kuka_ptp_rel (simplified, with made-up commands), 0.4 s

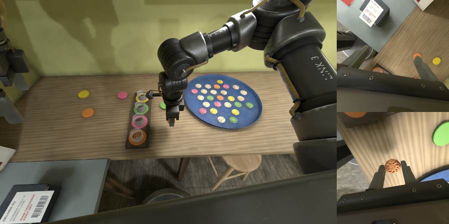R joints 108 10 -109 114 -68 10 -69, 441 -74 84, 0 0 -100, 99 -13 0, 39. L joints 156 25 -133 122 -77 49 93, 383 305 327, -11 28 -95, 93 36 0, 110. Torso joints 655. Base. Head -9 52. Camera 125 -11 544, 61 -9 -78, -15 -99 0

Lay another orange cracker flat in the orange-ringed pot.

R: PTP_REL {A1 -0.95, A2 -12.76, A3 2.98, A4 -8.63, A5 -0.81, A6 2.06, A7 5.02}
R: GRIP(35.9)
L: PTP_REL {A1 -0.02, A2 0.00, A3 0.04, A4 0.06, A5 0.04, A6 -0.03, A7 0.11}
